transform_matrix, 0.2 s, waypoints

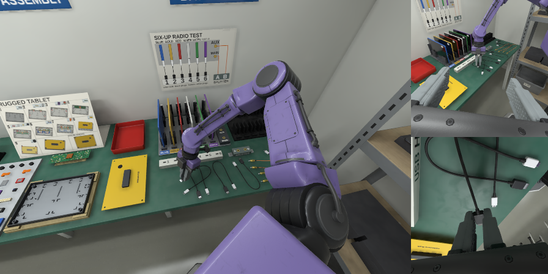R 452 -241 873, -2 32 -95, -100 -4 1, 16. L 383 217 1187, 13 -95 -29, -98 -8 -18, 94. Base. Head -42 47. Camera 109 -54 1534, 51 -46 -73, -67 -74 0
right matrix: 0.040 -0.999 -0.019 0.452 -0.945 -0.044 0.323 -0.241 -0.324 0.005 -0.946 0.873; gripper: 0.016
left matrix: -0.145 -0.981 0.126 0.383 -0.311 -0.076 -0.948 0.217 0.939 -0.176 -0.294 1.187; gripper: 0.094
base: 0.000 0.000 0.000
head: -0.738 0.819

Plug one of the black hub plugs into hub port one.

right matrix: 0.122 -0.989 -0.081 0.434 -0.970 -0.136 0.204 -0.268 -0.212 0.054 -0.976 0.931; gripper: 0.000
left matrix: -0.145 -0.981 0.126 0.383 -0.311 -0.076 -0.947 0.217 0.939 -0.176 -0.294 1.187
